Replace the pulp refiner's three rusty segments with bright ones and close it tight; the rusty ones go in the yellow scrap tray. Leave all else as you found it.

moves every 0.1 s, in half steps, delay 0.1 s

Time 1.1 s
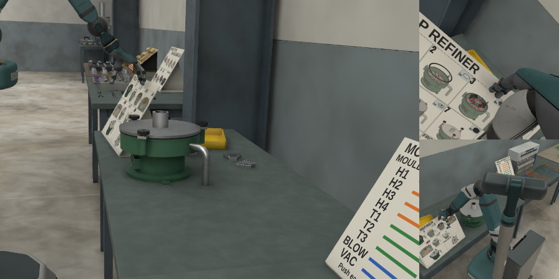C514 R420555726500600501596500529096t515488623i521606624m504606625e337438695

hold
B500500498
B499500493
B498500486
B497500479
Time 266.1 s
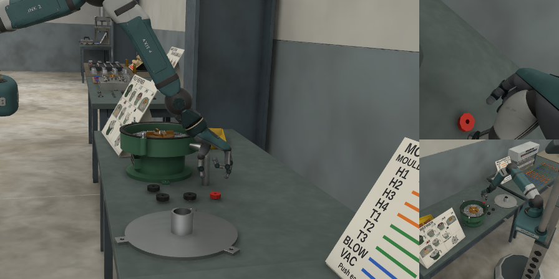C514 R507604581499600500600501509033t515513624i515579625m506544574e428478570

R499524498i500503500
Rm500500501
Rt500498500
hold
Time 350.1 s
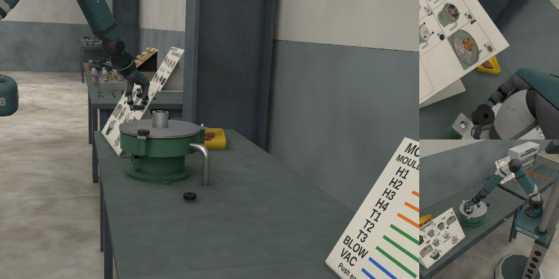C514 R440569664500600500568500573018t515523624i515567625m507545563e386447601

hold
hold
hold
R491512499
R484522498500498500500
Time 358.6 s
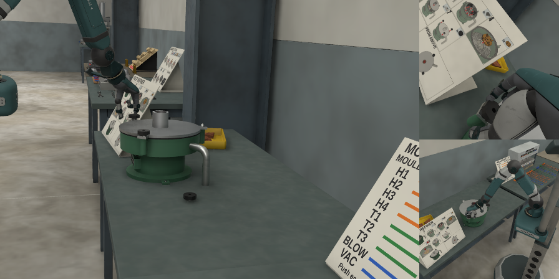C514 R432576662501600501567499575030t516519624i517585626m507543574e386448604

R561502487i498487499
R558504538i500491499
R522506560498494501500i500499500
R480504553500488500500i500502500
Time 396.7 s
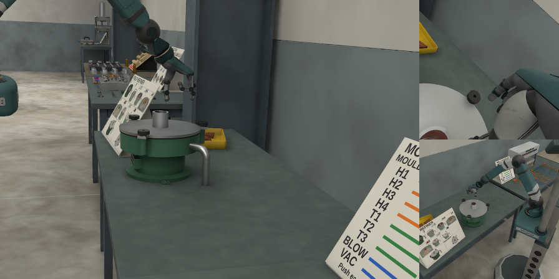C514 R476554635500600507592498540047t515504624i515589625m506544574e393444586

R468480485491488499500
R484490491
hold
hold
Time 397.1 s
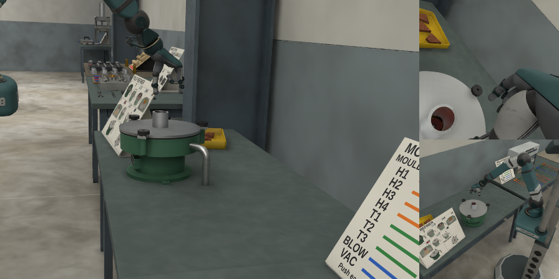C514 R468550631501600500588499548047t515504624i515589625m506544574e386439583

hold
hold
hold
hold
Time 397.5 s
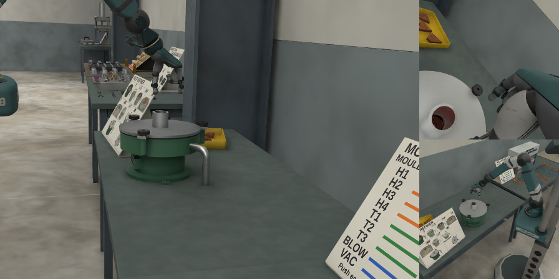C514 R468550631500600500588500548047t515504624i515589625m506544574e386439583

hold
hold
hold
hold
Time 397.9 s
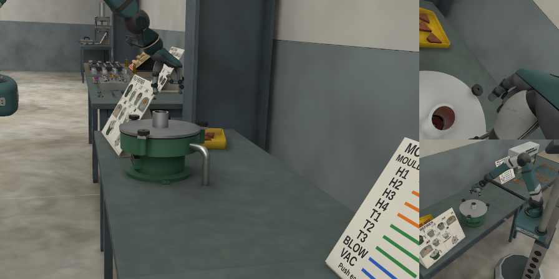C514 R468550631500600500588500548047t515504624i515589625m506544574e386439583

hold
hold
hold
hold
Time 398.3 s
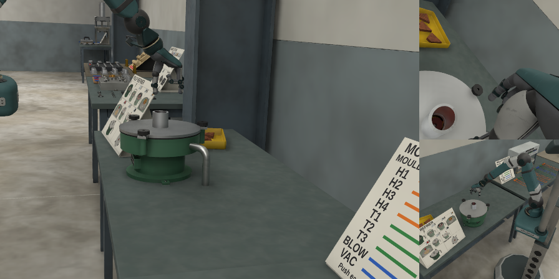C514 R468550631500600500588500548047t515504624i515589625m506544574e386439583

done
